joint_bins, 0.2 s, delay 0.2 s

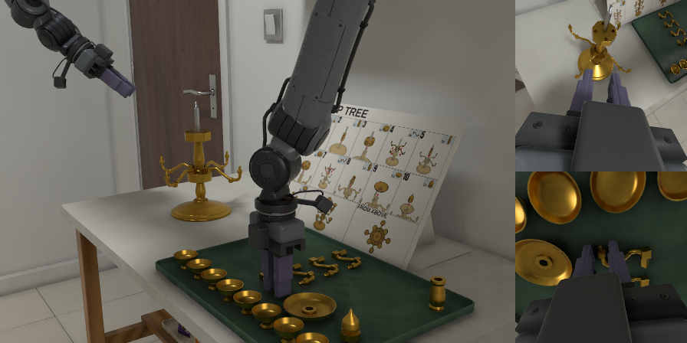R joints 24 39 -101 74 -20 -31 -56, 189 -259 20, 0 0 -100, 25 97 0, 22. L joints 8 83 -72 111 6 10 45, 317 312 303, 47 -60 -65, -78 -62 2, 24. Torso joints 759. Base. Camera -497 -855 450, 71 66 -25, 67 -74 -2

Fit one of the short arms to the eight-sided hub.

128 128 128 128 128 128 128 60 132 110 131 130 108 103 161 65 128 128 128 128
